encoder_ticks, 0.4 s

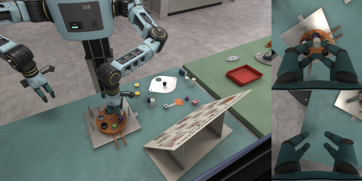R joints 109 51 -119 116 94 -72 19, 424 -195 1029, 0 0 -100, 74 67 0, 38, tips 18 -27 131, 19 27 131, -19 28 131, -19 -27 131. L joints 68 30 -74 83 -109 92 39, 524 134 983, -1 0 -100, 98 -19 -1, 16, tips 19 16 130, 19 -16 131, -19 -6 127, -19 6 127. Torso joints 804. Base. Camera 955 197 1555, -69 5 -72, 11 99 -3
3283,2634,697,3368,3122,1223,2264,38,18,-27,131,19,27,131,-19,28,131,-19,-27,131,2823,2388,1201,2988,808,3091,2491,16,19,16,130,19,-16,131,-19,-6,127,-19,6,127,804,0,0,2048

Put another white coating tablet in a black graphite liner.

3283,2634,697,3368,3122,1223,2265,39,18,-27,131,19,28,131,-19,28,131,-19,-27,131,2826,2164,1173,2737,761,3038,2592,2,19,7,127,19,-2,125,-19,-1,125,-19,3,126,804,0,0,2048
